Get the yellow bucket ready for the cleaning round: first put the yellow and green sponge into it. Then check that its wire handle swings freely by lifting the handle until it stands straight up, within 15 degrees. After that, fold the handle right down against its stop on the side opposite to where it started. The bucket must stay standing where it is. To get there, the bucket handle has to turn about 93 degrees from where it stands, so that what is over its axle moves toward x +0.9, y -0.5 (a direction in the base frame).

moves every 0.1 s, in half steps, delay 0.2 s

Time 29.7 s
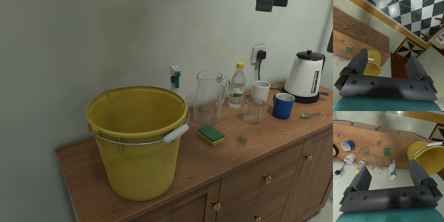C530 R568528429500600500435500424094 L547517311500600500435500424094

hold
R499506503
R497516506
R492530511
R490540515
R486554519501502502500
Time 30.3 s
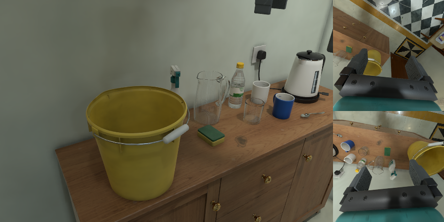C530 R568530430500600500435500424094 L547517311500600500435500424094

R484564525
R482572526503504501500
R482574526504506503500
R482574526504506503500
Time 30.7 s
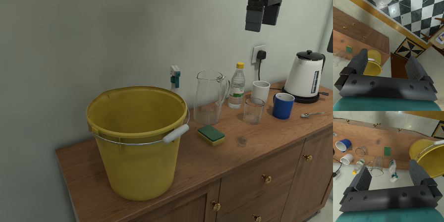C530 R565541434499600500434500425094 L547517311500600500435500424094

R485572527505506504500
R484574525505506504500
R484574525505508504500
R484574525505508504500
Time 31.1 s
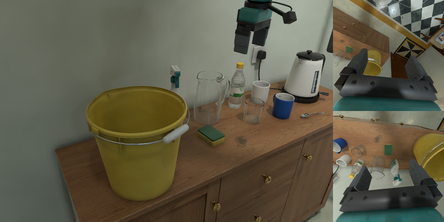C530 R561559441497600503430500428094 L547517311500600500435500424094

R484574525506510506500
R483574523507510505500
R483574523507510505500
R483574523506508506500
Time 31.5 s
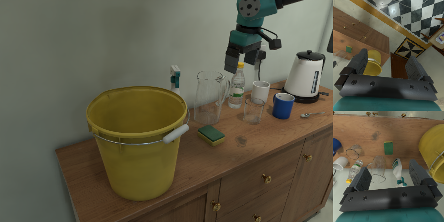C530 R557575446494600507426501433094 L547517311500600500435500424094

R484574525506510506500
R485574522507510505500
R485574522506508503500
R485572522505508504500
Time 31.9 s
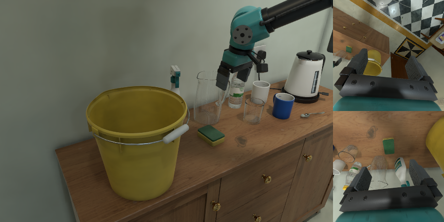C530 R554592451491599512421501439094 L547517311500600500435500424094

R487576521505508504500
R488574520505506504500
R486574519
R487574518501502502500
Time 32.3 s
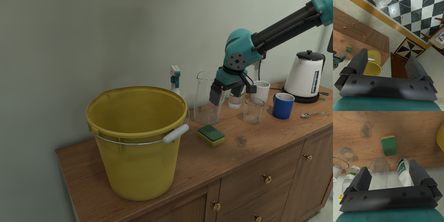C530 R551608456489598517418501443094 L547517311500600500435500424094

R490576519
R491570517
R492562514
R493546508
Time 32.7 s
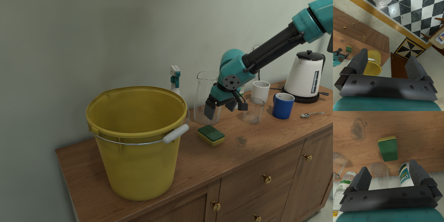C530 R548625460489598517417500445094 L547517311500600500435500424094

R497534506
R500520504
R501508502
hold
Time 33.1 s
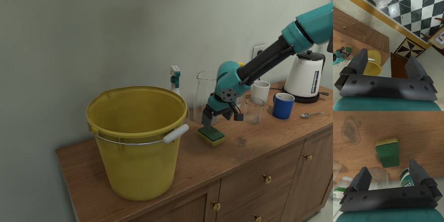C530 R547634462488598517417500445094 L547517311500600500435500424094

hold
R500502500
R497512502
R496526505
R495540507
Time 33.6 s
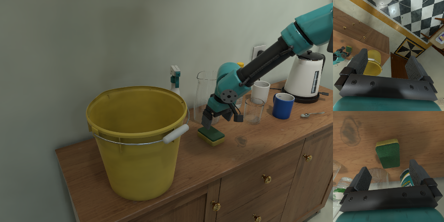C530 R547635462488598517417500445094 L547517311500600500435500424094

R494550510
R494556510
R494554510
R495546507
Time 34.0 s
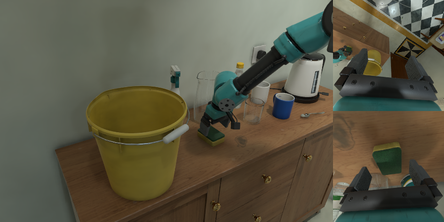C530 R545644464489598517417500444094 L547517311500600500435500424094

R496532505
R497516504
hold
hold
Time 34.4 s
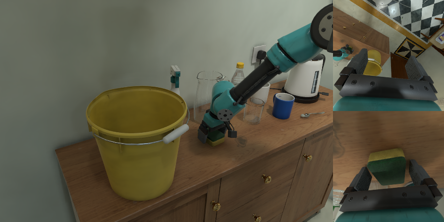C530 R545653465489598517417500445094 L547517311500600500435500424094

R502500499500500500497
hold
R500500500500500500497
hold
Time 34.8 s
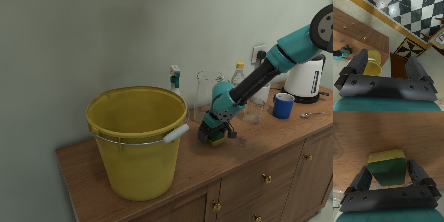C530 R545653465488598517417500445091 L547517311500600500435500424094

R500500500500500500497
hold
R500500500500500500497
hold
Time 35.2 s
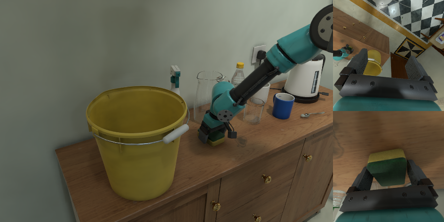C530 R545653465488598517417500444086 L547517311500600500435500424094

R500500500500500500497
hold
R500500500500500500497
hold
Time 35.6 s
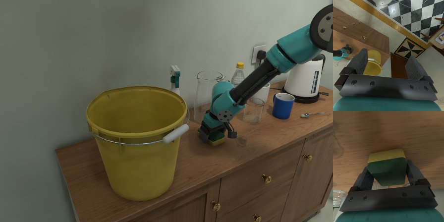C530 R545653465488598517417500444080 L547517311500600500435500424094

R500500500500500500497
hold
R500500500500500500497
hold
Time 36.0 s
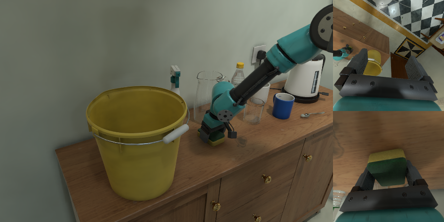C530 R545653465488598517417500444074 L547517311500600500435500424094

R500500500500500500497
hold
R500500500500500500497
hold
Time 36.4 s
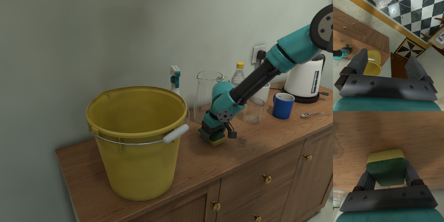C530 R545653465488598517417500444068 L547517311500600500435500424094

R500500500500500500497
hold
R500500500500500500497
hold
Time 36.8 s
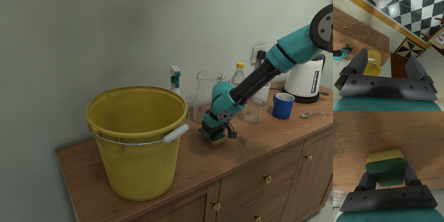C530 R545653465488598517417500444062 L547517311500600500435500424094

R500500500500500500497
hold
R500500500500500500497
hold
R500500500500500500497
hold
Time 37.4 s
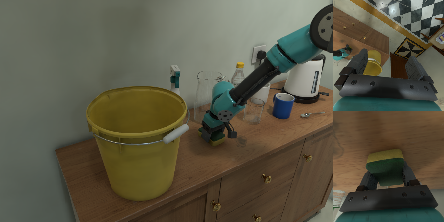C530 R545653465488598517417500444056 L547517311500600500435500424094

R500500500500500500497
hold
R500500500500500500497
hold
R500500500500500500497
hold
R500502500500500500497
R500500500
R501490497500500500497
R502478495
R502462492500500500497
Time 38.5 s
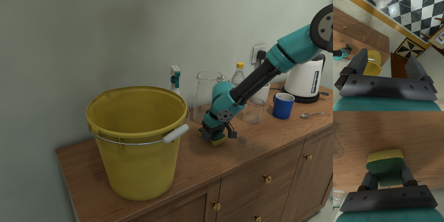C530 R545653465488598517417500444053 L547517311500600500435500424094

R503448489
R504434486500500500497
R507426487
R506420485500500500497
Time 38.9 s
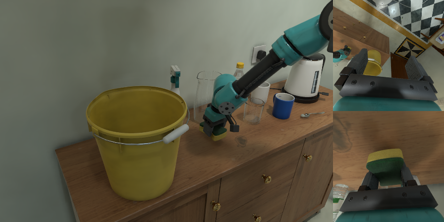C530 R545643463488598518417500444050 L547517311500600500435500424094

R503418485
R501420486499500498497
R502420487
R499420489500500500497
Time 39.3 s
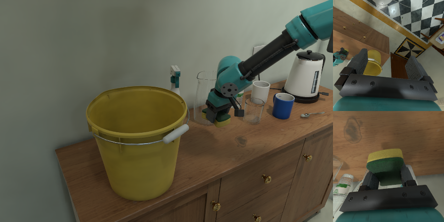C530 R546626460488598518417500444049 L547517311500600500435500424094

R497418490
R495420491500500500497
R495418491
R492420491499500498497
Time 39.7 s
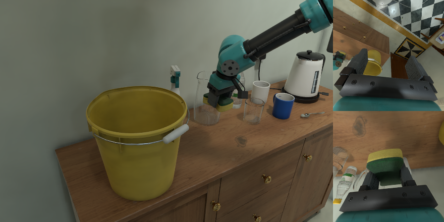C530 R546608458488598518417500445048 L547517311500600500435500424094

R489422492
R482422487500500500497
R475424484
R465430478500500500497
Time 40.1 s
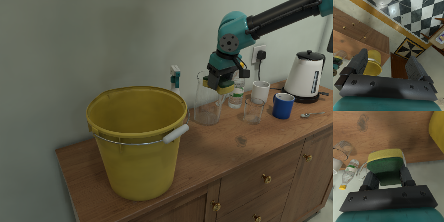C530 R544591456489598517417500445047 L547517311500600500435500424094

R456440474
R446448468500500500497
R438456466
R435464465
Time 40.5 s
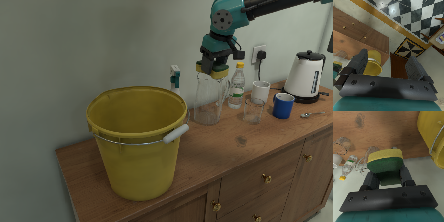C530 R536576451489598518417500445047 L547517311500600500435500424094

R431472463
R430480461
R430486461497500499500
R429490459496500497500
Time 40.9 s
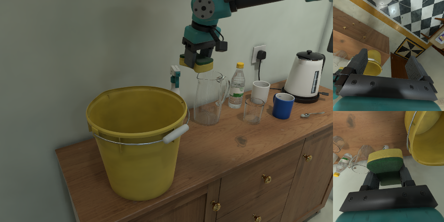C530 R523569444489598518417500445047 L547517311500600500435500424094

R429494459496500497500
R429500459496500497500
R432508460494500497500
R432518460493500495500
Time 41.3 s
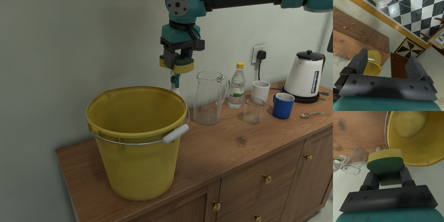C530 R506567434490598515417500445047 L547517311500600500435500424094

R434526459493500495500
R437536462490500494500
R445546467490500494500
R454558471492500493500
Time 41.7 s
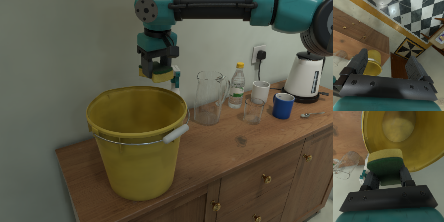C530 R492571425494599510417500445047 L547517311500600500435500424094

R463564475493500495500
R470572483494500497500
R476576486494500497500
R485568490
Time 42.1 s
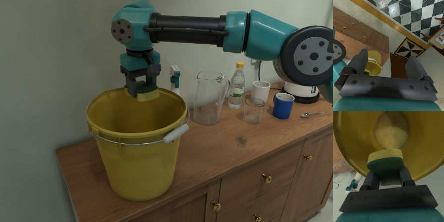C530 R482584419499600503417501445047 L547517311500600500435500424094

R492556493
R496542497
R497532499
R500514500
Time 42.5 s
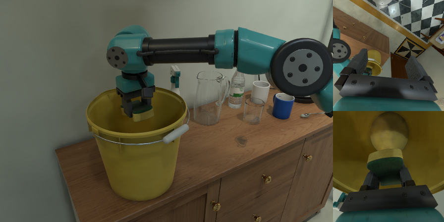C530 R479598417500600501417500445047 L547517311500600500435500424094

hold
hold
R500500500
R500502500
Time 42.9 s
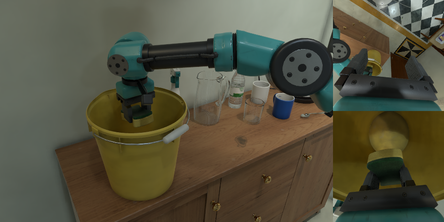C530 R479601417500600501417500445047 L547517311500600500435500424094

R500510500497500499500
R500518500
R499530498
R499538498
R500550500499500498500
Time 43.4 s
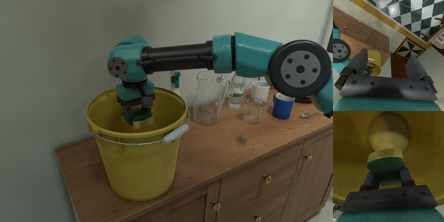C530 R479604417500600500417500445047 L547517311500600500435500424094

R500558500
R499562498497500499500
R500562500497500499500
R502564499
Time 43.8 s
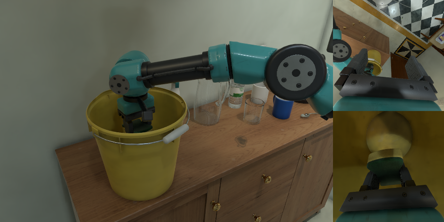C530 R479615417501600499417500445047 L547517311500600500435500424094

R502562499499500498500
R502560499497500499500
R500558500497500499500
R500552500
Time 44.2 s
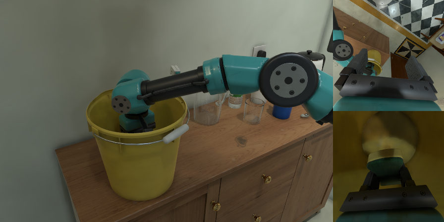C530 R479629417502600498417501445047 L546517311500600500435500424094

R501544502
R501532502499500498500
R500524500
R499512498
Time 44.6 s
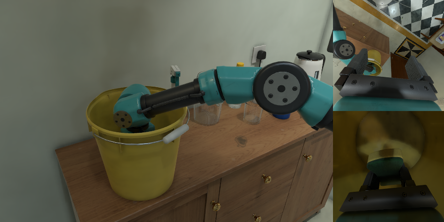C530 R479638417503600497417500445047 L547517311500600500435500424094

R500504500
hold
hold
R500498500500500500536
hold
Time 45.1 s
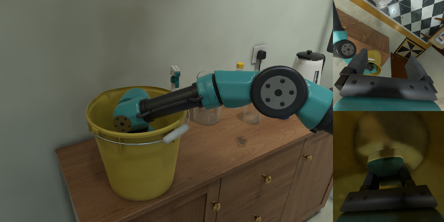C530 R479642417503600496417501445047 L547517311500600500435500424094

R500500500
hold
hold
hold
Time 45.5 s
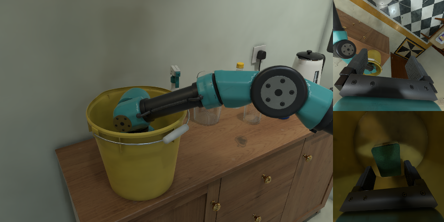C530 R479642417503600496417501445076 L547517311500600500435500424094

R500498500
R500488500
R500476500501500502500
R500462500
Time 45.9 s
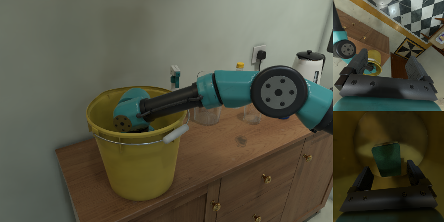C530 R479641417503600496417501445083 L547517311500600500435500424094

R502452499501500502500
R502438499503500501500
R500428500504500503500
R500424500504500503500
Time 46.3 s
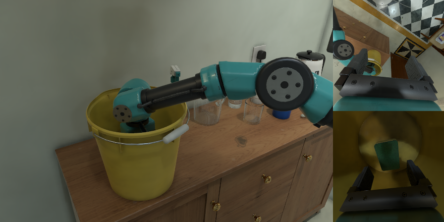C530 R479632416502600497417500445083 L547517311500600500435500424094

R502422499
R501424497503500501500
R500424500504500503500
R500424500504500503500
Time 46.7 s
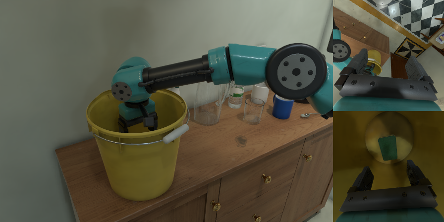C530 R479615416501600499417500445083 L547517311500600500435500424094

R497422499
R499434498503500501500
R500448500503500501500
R502460499
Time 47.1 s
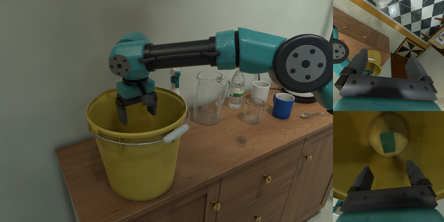C530 R479601416499600501417500445083 L547517311500600500435500424094

R499474498501500502500
R500486500
hold
hold
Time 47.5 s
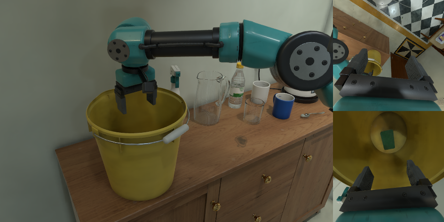C530 R479591416498600503417500445083 L547517311500600500435500424094

hold
R503490496
R506478494500498500500
R510466490502494499500
R515460485506490499500
